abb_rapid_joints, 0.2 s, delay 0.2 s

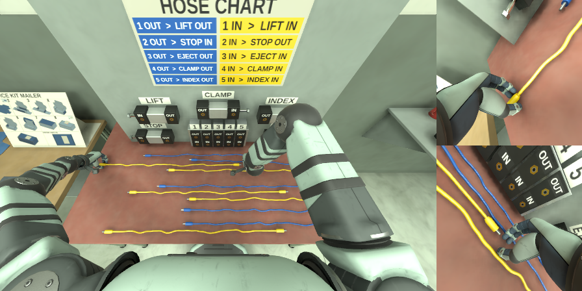R joints 103 -7 12 99 21 32 10, 509 -140 832, 1 -8 -100, 100 0 1, 17, tips 12 24 104, 20 54 105, 5 54 105, -8 33 56. L joints 76 58 36 43 -9 -18 -63, 517 594 833, 3 8 -100, -100 0 -3, 21, tips 13 -23 105, 20 -56 106, 5 -56 105, -8 -34 55. Torso joints 822. Base. Head 0 54. Camera 123 0 1546, 58 0 -81, 0 -100 0
T_ROB_R: MoveAbsJ [103.2,-6.8,12.0,98.6,20.7,32.1,9.7], vmax, fine, tool0;
T_ROB_R: g_MoveTo 17.2;
T_ROB_R: Set_thumb [12.5,24.3,104.1];
T_ROB_R: Set_index [19.6,53.9,105.1];
T_ROB_R: Set_middle [5.1,54.3,105.3];
T_ROB_R: Set_ring [-7.9,33.5,56.0];
T_ROB_L: MoveAbsJ [76.3,57.7,36.3,42.5,-9.1,-18.3,-63.2], vmax, fine, tool0;
T_ROB_L: g_MoveTo 20.9;
T_ROB_L: Set_thumb [12.5,-22.5,104.6];
T_ROB_L: Set_index [20.4,-56.0,105.6];
T_ROB_L: Set_middle [5.2,-56.0,105.3];
T_ROB_L: Set_ring [-8.4,-33.5,55.5];
Set_torso [822.1];
Set_base [0.0,0.0,0.0];
Set_head [0.1,54.3];

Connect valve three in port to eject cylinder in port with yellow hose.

T_ROB_R: MoveAbsJ [102.6,-8.0,13.0,95.9,22.0,29.6,10.1], vmax, fine, tool0;
T_ROB_R: g_MoveTo 21.1;
T_ROB_R: Set_thumb [12.5,22.4,105.1];
T_ROB_R: Set_index [20.5,56.7,105.7];
T_ROB_R: Set_middle [5.1,55.4,105.3];
T_ROB_R: Set_ring [-7.9,33.5,56.1];
T_ROB_L: MoveAbsJ [74.3,57.0,37.1,40.7,-9.8,-18.8,-62.5], vmax, fine, tool0;
T_ROB_L: g_MoveTo 20.4;
T_ROB_L: Set_thumb [12.6,-22.5,104.2];
T_ROB_L: Set_index [19.5,-56.0,105.6];
T_ROB_L: Set_middle [5.2,-56.1,105.4];
T_ROB_L: Set_ring [-8.4,-33.5,55.4];
Set_torso [821.2];
Set_base [-0.2,0.1,0.0];
